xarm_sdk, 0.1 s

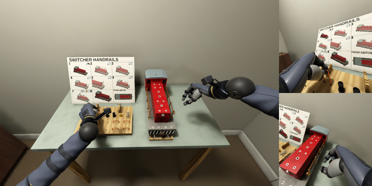R 535 -231 977, 4 42 -90, 100 0 5, 4, tips 15 32 125, 16 60 125, 6 43 74, -10 40 66, -21 39 59. L 580 228 868, 64 -9 -76, -61 -66 -44, 0, tips 11 -53 120, 20 -42 122, 6 -46 62, -11 -43 56, -22 -42 51. Base. Camera 135 -2 1375, 76 -2 -65, -2 -100 0
right.set_servo_cartesian([535.0, -230.8, 976.9, 176.9, -25.0, 91.3])
right.set_gripper_position(39)
right.move_thumb(15.4, 32.5, 124.9)
right.move_index(15.8, 60.4, 125.4)
right.move_middle(6.5, 43.3, 74.2)
right.move_ring(-9.6, 39.8, 66.4)
right.move_little(-21.0, 39.4, 59.4)
left.set_servo_cartesian([580.1, 228.2, 868.3, -150.2, -28.8, -58.3])
left.set_gripper_position(0)
left.move_thumb(11.0, -53.0, 119.7)
left.move_index(19.6, -42.3, 121.8)
left.move_middle(6.2, -45.7, 62.3)
left.move_ring(-10.5, -42.9, 56.1)
left.move_little(-21.9, -41.9, 51.0)
base.move(0.0, 0.0, 0.0)

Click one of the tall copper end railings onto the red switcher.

right.move_thumb(15.5, 32.2, 124.1)
right.move_index(15.3, 60.0, 125.3)
right.move_middle(6.4, 43.5, 73.7)
right.move_ring(-9.6, 39.7, 66.5)
right.move_little(-20.8, 39.4, 59.5)
left.set_servo_cartesian([580.2, 228.1, 868.4, -150.2, -28.8, -58.3])
left.set_gripper_position(1)
left.move_thumb(15.0, -58.9, 116.8)
left.move_index(19.5, -37.4, 119.4)
left.move_middle(6.3, -45.0, 62.6)
left.move_ring(-10.3, -43.0, 56.3)
left.move_little(-21.4, -41.4, 51.6)
